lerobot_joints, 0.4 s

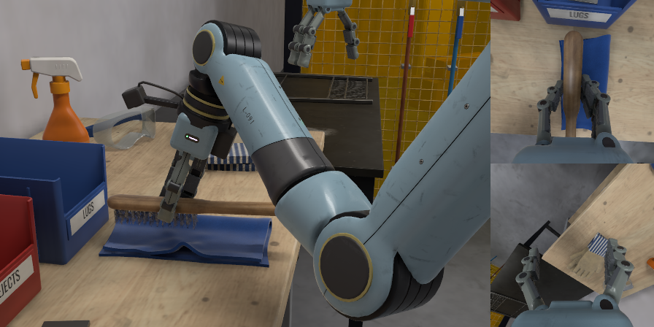R joints 73 -22 36 -7 -109 19, 629 -11 206, 0 0 -100, 0 100 0, 104. L joints 20 15 105 -1 -110 -136, 498 374 66, 24 26 -94, 74 -68 0, 29. Torso joints 530. Camera -155 682 398, 78 -52 -35, -55 -83 0
{"right_j1.pos": 72.8, "right_j2.pos": -21.9, "right_j3.pos": 35.6, "right_j4.pos": -7.0, "right_j5.pos": -108.7, "right_j6.pos": 18.7, "right_grip.pos": 100, "left_j1.pos": 20.3, "left_j2.pos": 14.6, "left_j3.pos": 104.8, "left_j4.pos": -0.6, "left_j5.pos": -109.8, "left_j6.pos": -136.1, "left_grip.pos": 28, "t1.pos": 529.9}

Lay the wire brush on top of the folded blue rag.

{"right_j1.pos": 72.8, "right_j2.pos": -21.8, "right_j3.pos": 35.6, "right_j4.pos": -7.0, "right_j5.pos": -108.7, "right_j6.pos": 18.6, "right_grip.pos": 100, "left_j1.pos": 20.9, "left_j2.pos": 10.2, "left_j3.pos": 100.9, "left_j4.pos": -5.7, "left_j5.pos": -107.0, "left_j6.pos": -135.5, "left_grip.pos": 17, "t1.pos": 530.0}
